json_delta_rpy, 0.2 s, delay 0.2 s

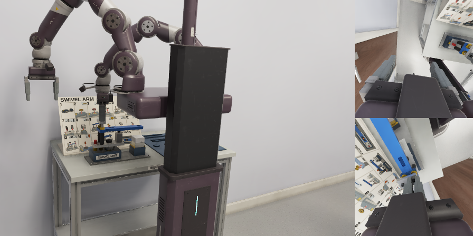R 283 221 206, 0 0 -100, -97 25 0, 9. L 268 475 312, 0 1 -100, 0 -100 -1, 94. Base. Camera -1060 650 551, 83 -52 -23, -51 -86 7

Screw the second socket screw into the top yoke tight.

{"right": {"position": {"x": -0.2, "y": -1.2, "z": 0.1}, "grip": 0.24}}
